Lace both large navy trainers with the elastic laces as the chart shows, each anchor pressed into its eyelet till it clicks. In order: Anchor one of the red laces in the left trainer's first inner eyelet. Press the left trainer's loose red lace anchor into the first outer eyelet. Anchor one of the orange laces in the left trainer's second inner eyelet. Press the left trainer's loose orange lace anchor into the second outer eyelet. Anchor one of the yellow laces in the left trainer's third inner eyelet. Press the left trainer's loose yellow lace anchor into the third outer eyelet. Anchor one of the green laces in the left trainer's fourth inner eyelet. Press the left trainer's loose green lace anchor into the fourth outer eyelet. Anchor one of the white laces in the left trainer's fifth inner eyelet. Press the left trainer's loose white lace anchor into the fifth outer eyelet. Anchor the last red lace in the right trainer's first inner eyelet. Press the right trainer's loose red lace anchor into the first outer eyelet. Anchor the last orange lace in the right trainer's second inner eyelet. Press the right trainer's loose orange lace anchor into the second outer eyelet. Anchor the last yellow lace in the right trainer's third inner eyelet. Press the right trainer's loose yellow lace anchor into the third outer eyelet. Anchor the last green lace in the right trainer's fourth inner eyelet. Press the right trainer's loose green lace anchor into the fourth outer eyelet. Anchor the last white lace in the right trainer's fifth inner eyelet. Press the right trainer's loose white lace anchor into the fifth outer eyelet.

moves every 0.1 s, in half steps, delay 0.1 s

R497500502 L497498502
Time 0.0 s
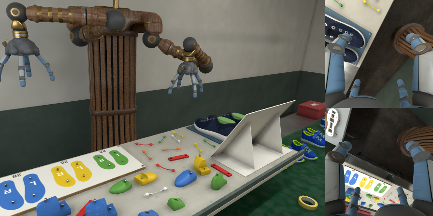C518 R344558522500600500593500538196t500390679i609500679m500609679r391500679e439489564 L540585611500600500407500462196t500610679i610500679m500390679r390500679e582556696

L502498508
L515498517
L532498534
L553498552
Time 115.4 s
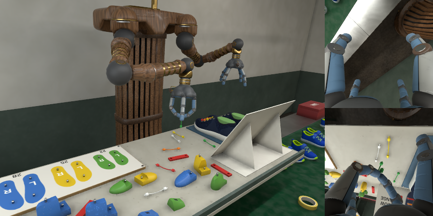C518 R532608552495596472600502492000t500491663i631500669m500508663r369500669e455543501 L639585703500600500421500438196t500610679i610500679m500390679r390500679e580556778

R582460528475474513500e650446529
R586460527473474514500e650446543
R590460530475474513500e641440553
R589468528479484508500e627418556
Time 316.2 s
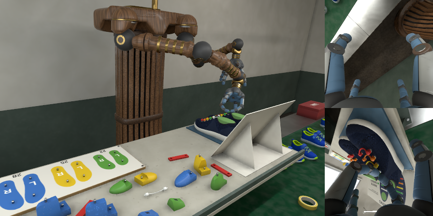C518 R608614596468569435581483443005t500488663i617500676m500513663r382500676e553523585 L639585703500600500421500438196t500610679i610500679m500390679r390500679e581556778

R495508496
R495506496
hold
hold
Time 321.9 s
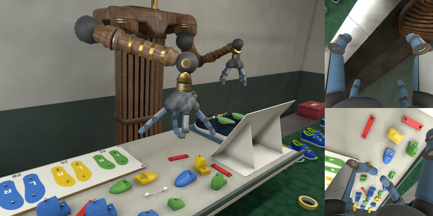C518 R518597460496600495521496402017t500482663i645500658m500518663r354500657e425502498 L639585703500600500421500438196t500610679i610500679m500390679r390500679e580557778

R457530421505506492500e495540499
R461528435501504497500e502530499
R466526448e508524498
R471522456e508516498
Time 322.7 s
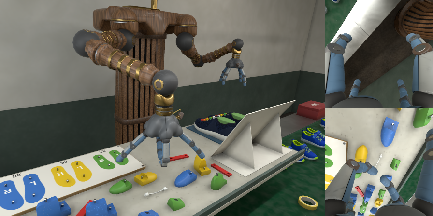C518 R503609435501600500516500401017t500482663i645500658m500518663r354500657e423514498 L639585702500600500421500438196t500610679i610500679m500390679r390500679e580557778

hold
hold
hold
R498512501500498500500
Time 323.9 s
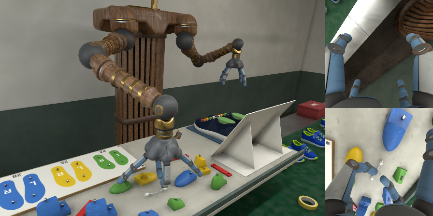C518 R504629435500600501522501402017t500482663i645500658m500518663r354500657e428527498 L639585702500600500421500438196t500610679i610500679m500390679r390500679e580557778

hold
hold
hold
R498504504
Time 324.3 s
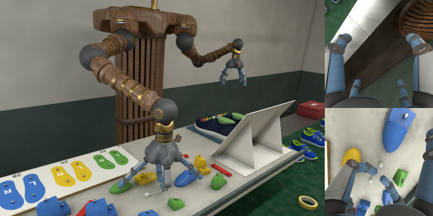C518 R505632435501600500523500403017t500482663i645500658m500518663r354500657e428528498 L639585703500600500421500438196t500610679i610500679m500390679r390500679e581557778

R498508504
R497510502
R498510501498500501500
R498510501
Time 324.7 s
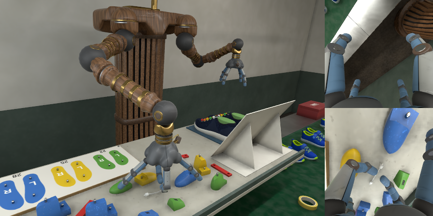C518 R504634435501600500522500403017t500482663i645500658m500518663r354500657e428529498 L639585703500600500421500438196t500610679i610500679m500390679r390500679e581557778

R498508501
R497508502
R498510504
R498512501
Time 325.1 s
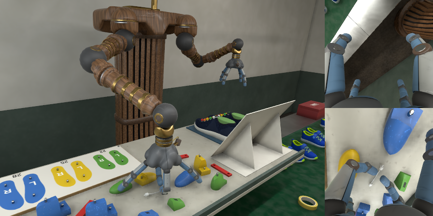C518 R504636435500600500523500403017t500482663i645500658m500518663r354500657e429530499 L639585703500600500421500438196t500610679i610500679m500390679r390500679e581557778

R498510501
R498508501
R498506501
R498504501
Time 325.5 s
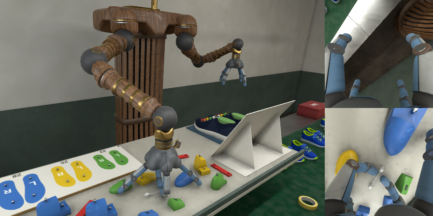C518 R504639435500600500522500403017t500482663i645500658m500518663r354500657e429532499 L639585703500600500421500438196t500610679i610500679m500390679r390500679e581557778

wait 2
Rt500501500m500499500
Rt500505500m500495500
R499498503
Rt500505500m500495500
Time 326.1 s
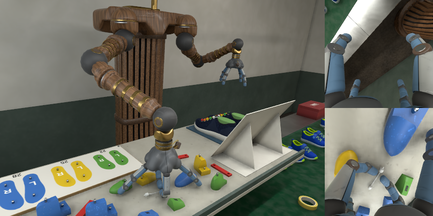C518 R504639435500600500522500403014t500483663i645500658m500517663r354500657e430533499 L639585703500600500421500438196t500610679i610500679m500390679r390500679e581557778

Rt500505500m500495500
Rt500505500m500495500
Rt500505500m500495500
Rt500500499m500499499
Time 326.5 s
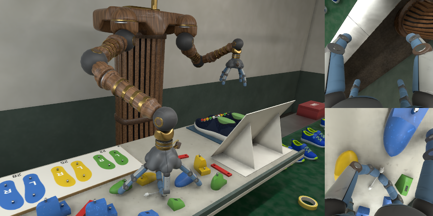C518 R505639435500600500522500403003t500489663i645500658m500512663r354500657e430532499 L639585703500600500421500438196t500610679i610500679m500390679r390500679e581557778

Rt500502498i498500502m500496497r503500503
Rt500504497i494500505m500494495r507500506
Rt500504498i492500506m500494497r507500506
Ri492500506r508500506
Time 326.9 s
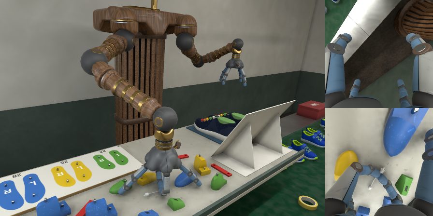C518 R505639435500600500522500403000t500492662i644500659m500508662r356500660e430532499 L639585703500600500421500438196t500610679i610500679m500390679r390500679e581557778

Ri492500506r508500506
Ri493500505r508500506
Ri492500505r508500505
Ri492500505r508500505
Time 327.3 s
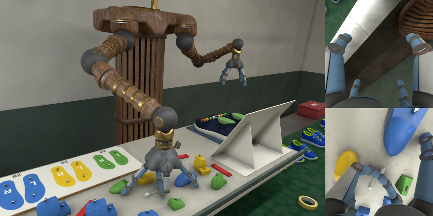C518 R505639435500600500522500403000t500492663i635500666m500508663r365500666e430532499 L639585703500600500421500438196t500610679i610500679m500390679r390500679e581557778

Ri493500505r508500505
Rr508500505
R498498501i493500504m500496497
R498490501i492500505r506500504
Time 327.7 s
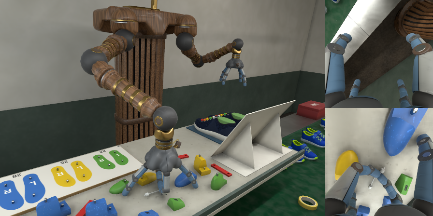C518 R505639435500600500522500403000t500492663i631500668m500508663r369500669e429532499 L639585703500600500421500438196t500610679i610500679m500390679r390500679e581557778

R497478502t500502498i495500503m500497497r504500502
R494464501i499500501r501500500e496476498
R490456499t500502499i502500499m500497498r498500499e493472497
R487458498i503500498r497500498e492476498
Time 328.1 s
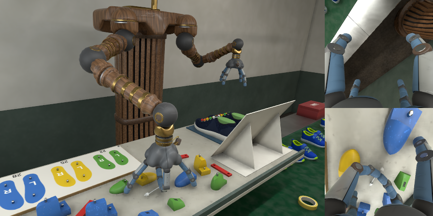C518 R504634435500600500522500403000t500492662i625500672m500508662r375500672e428529499 L639585702500600500421500438196t500610679i610500679m500390679r390500679e580557778

R488472500i503500498r496500498
R496484500i504500498r497500498
Rr497500498
hold
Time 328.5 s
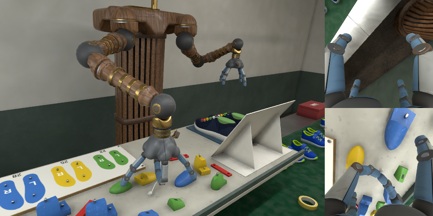C518 R503628435500600500522499403000t500492663i629500670m500508663r371500670e426525498 L639585703500600500421500438196t500610679i610500679m500390679r390500679e580557778

Ri500500499
Ri500500499
hold
hold
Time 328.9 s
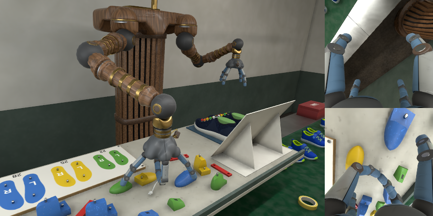C518 R503628435500600500522500403000t500492663i630500669m500508663r369500669e426525498 L639585702500600500421500438196t500610679i610500679m500390679r390500679e580557778

hold
R497484502
R495466503
R494442506500498500500
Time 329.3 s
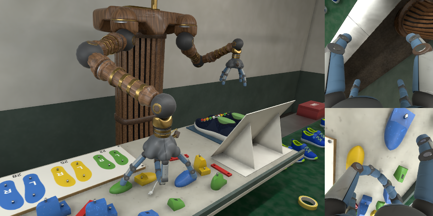C518 R503627435500600500523500403000t500492663i631500668m500508663r369500669e425525498 L639585702500600500421500438196t500610679i610500679m500390679r390500679e580557778

R494426518502494499500e482456501
R500424547502484496500e464454506
R510436578500474493500e451458508
R518452604499466491500e447472513
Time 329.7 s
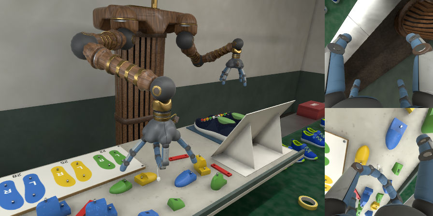C518 R503612439502600500528499404000t500493663i631500668m500508663r369500669e419516499 L639585703500600500421500438196t500610679i610500679m500390679r390500679e580556778

R528456616498458489500e454474513
R532472623497448488500e457490514 Le503498498
R537476623496444486500e465498512
R539478623495442484500e471500510
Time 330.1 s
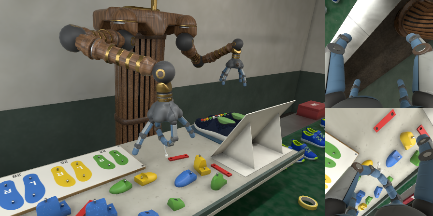C518 R508604463509600498557493418000t500492663i631500668m500508663r369500669e407510502 L639585703500600500421500438196t500610679i610500679m500390679r390500679e581557778

R540484625493440485500e479508508
R539480623493440485500e483506506
R539480623495440484500e490510503
R541480622494442483500e498512501
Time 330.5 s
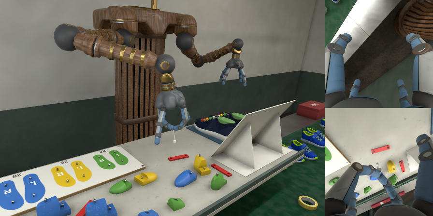C518 R518599490520598499585482451000t500492663i631500668m500508663r369500669e402509504 L639585703500600500421500438196t500610679i610500679m500390679r390500679e581557778

R545482622492442484500e511512496
R556476616491444485500e532508488
R566476610488448484500e545506482
R575474602485452483500e567504479
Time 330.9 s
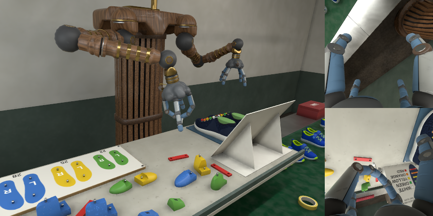C518 R529595516531595503595470493000t500492663i631500668m500508663r369500669e405511503 L639585703500600500421500438196t500610679i610500679m500390679r390500679e581557778

R581474596484454484500e582502477
R583472595482454483500e588506480
R582474598482454483500e595508483
R583472595482454483500e598498485
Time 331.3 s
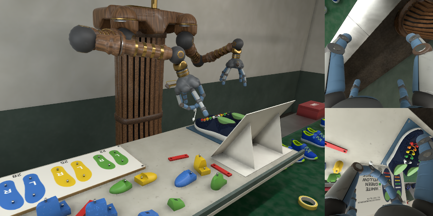C518 R545590535539592504589461526000t500492663i631500668m500508663r369500669e422511499 L639585703500600500421500438196t500610679i610500679m500390679r390500679e580556778

R585472591482454483500e607494492
R589478586484458484500e612500496
R592484580483462487500e618502502
R602486572484466489500e628490511
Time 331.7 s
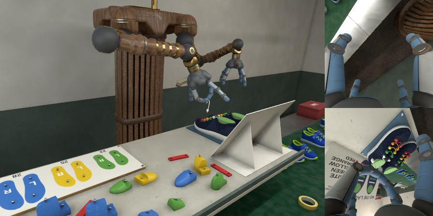C518 R567584558549587507566458563000t500492663i631500668m500508663r369500669e446510496 L639585703500600500421500438196t500610679i610500679m500390679r390500679e581557778

R604494568485470490500e633492523
R601502567486476492500e631502531
R596508570487480494500e624510535
R587522574490484495500e619518543
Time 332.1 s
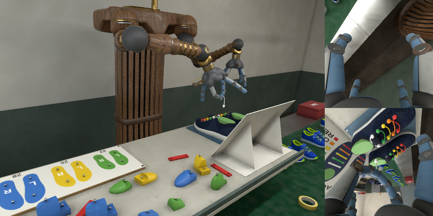C518 R590583573552585508547464581000t500492663i631500668m500508663r369500669e474508501 L639585703500600500421500438196t500610679i610500679m500390679r390500679e581557778

R576536571493488497500e607524545 Le502502496
R570538554494484501500e593520546
R565532531492480507500e577504542
R549536512498478520500
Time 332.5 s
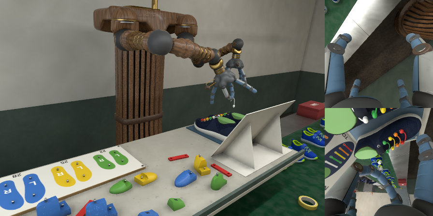C518 R609589588551585509535469588000t500492663i631500668m500508663r369500669e498511510 L639585703500600500421500438196t500610679i610500679m500390679r390500679e581557778

R531536500504482530500
R509536495507488526500
R491538493505494516500
R478532490502500503500e491516493
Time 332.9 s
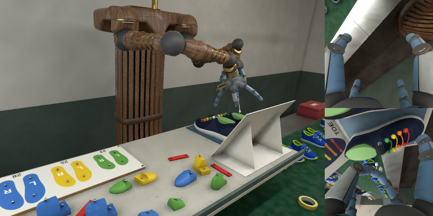C518 R616597590533593516528474592000t500492663i631500668m500508663r369500669e509512517 L639585703500600500421500438196t500610679i610500679m500390679r390500679e581557778

R471526487498504492500
R467516485494506483500
R465506484494506478500
R463504485494506478500
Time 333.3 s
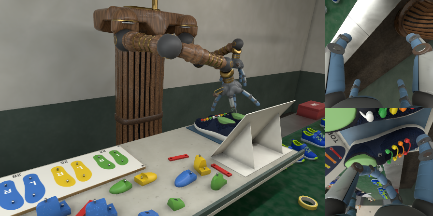C518 R612603588535592516528474592000t500492663i631500668m500508663r369500669e505515514 L639585703500600500421500438196t500610679i610500679m500390679r390500679e581557778

R467504487494506478500
R474504492496504481500
R482502494498504489500
R491500496e497500499
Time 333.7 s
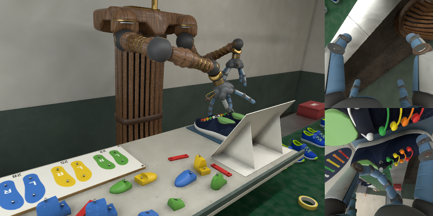C518 R605604584552585509528473592000t500493663i631500668m500508663r369500669e495519509 L639585703500600500421500438196t500610679i610500679m500390679r390500679e581557778

R496500500499500498500
hold
hold
hold
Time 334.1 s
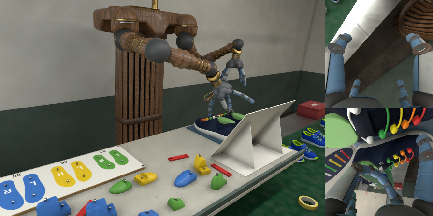C518 R605604584554584508528473592000t500493663i631500668m500508663r369500669e494519508 L639585703500600500421500438196t500610679i610500679m500390679r390500679e581557778

hold
hold
hold
R495498499
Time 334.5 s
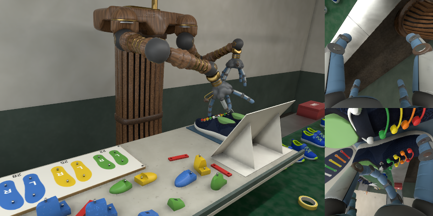C518 R605604584554584508528473592000t500493663i631500668m500508663r369500669e494519508 L639585703500600500421500438196t500610679i610500679m500390679r390500679e581557778

hold
hold
hold
hold
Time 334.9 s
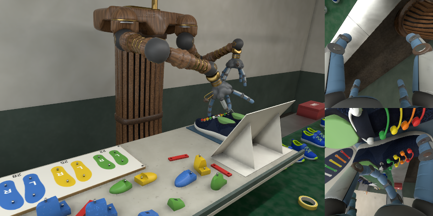C518 R604604584553584508528473592000t500493663i631500668m500508663r369500669e493519508 L639585703500600500421500438196t500610679i610500679m500390679r390500679e581557778

R500502500
R502506499
hold
R496504500
